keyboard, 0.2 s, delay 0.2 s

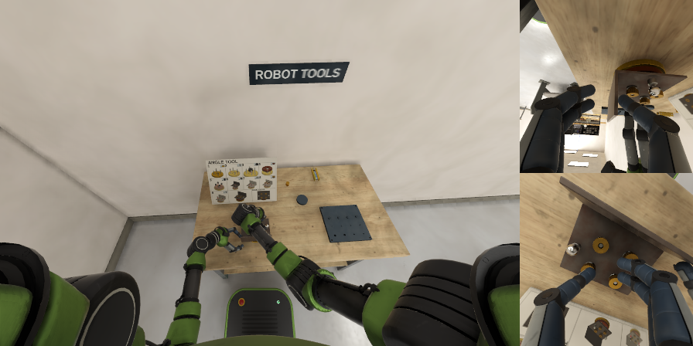R -18 913 362, 0 100 0, -80 0 -60, 30, tips 0 -24 145, 12 23 147, -12 23 147. L -103 910 275, 67 74 4, -5 0 100, 32, tips 0 26 145, 12 -24 147, -12 -24 147. Base. Head 0 52. Camera 1014, 0 78 62, 100 0 0

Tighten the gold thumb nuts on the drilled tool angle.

R> d5 s5 e9 L> x1
